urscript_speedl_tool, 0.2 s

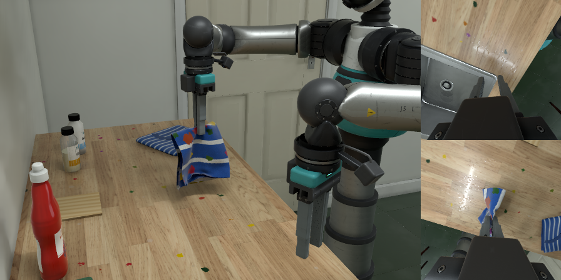R -27 353 969, 0 100 -2, -52 2 85, 4. L 154 396 561, 0 100 0, 69 0 73, 30. Camera 1445, 0 37 93, 100 0 0

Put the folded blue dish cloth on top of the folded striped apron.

speedl(in_tool([-0.127, 0.188, -0.004, 0.00, 0.00, -0.22]), a=5) # right
rq_move(239) # right
speedl(in_tool([0.000, 0.000, 0.000, 0.00, 0.00, 0.00]), a=5) # left
rq_move(160) # left
